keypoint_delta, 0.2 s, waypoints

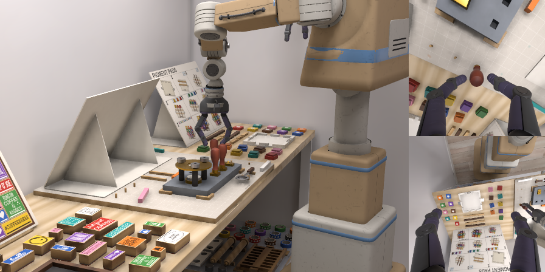R 318 139 2070, 0 100 0, -56 0 -83, 126, tips 0 -74 146, 0 74 147. L 35 462 1852, 0 100 0, -99 0 -14, 38, tips 0 28 146, 0 -27 147. Base. Camera 540, 0 23 97, 100 -1 0

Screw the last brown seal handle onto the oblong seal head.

R500500499 L500501500508499502491499498t500496500i500505500 B500500500
